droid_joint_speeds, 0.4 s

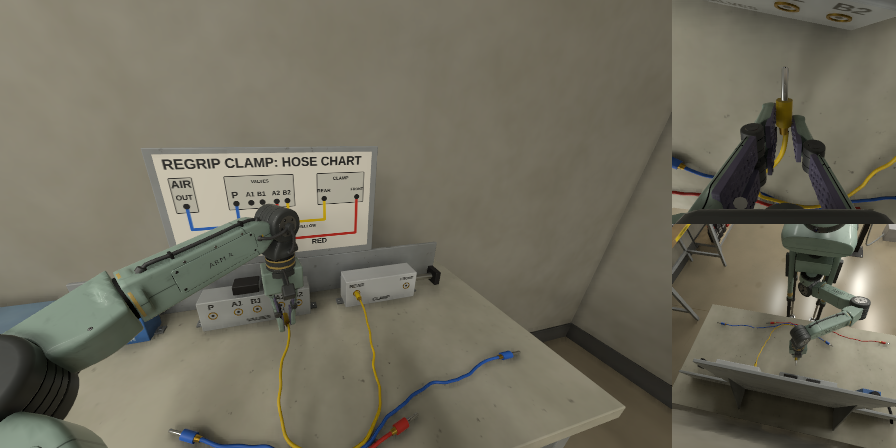R joints -55 109 76 104 -112 -99 -62, 687 -5 96, -1 0 -100, 16 -99 0, 14. Torso joints 580. Base. Camera 246 -22 500, 91 -22 -35, -24 -97 0

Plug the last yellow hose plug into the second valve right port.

[0.31, -0.10, 0.18, -0.23, 0.17, 0.06, 0.33, 1.00, -0.002, 0.000, 0.000, 0.000]
